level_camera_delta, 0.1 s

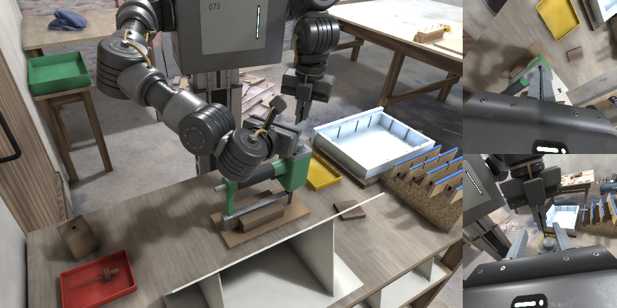R 134 380 607, 55 17 82, 83 1 -56, 51. L 176 415 668, 0 100 0, 91 0 -41, 3. Base. Camera 687, 0 61 79, 100 -1 0

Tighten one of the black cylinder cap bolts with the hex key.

R500500500 L499500500500440499497 B500500500
